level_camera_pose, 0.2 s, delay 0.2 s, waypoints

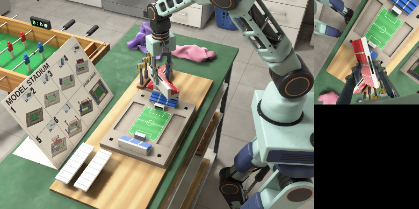R 19 876 1126, 4 100 -2, -90 3 -44, 40. Base. Camera 1016, 0 67 74, 100 0 0
R505719531504600498410503456040 B500500500

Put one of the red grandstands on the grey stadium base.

R486720516505600497400505503030
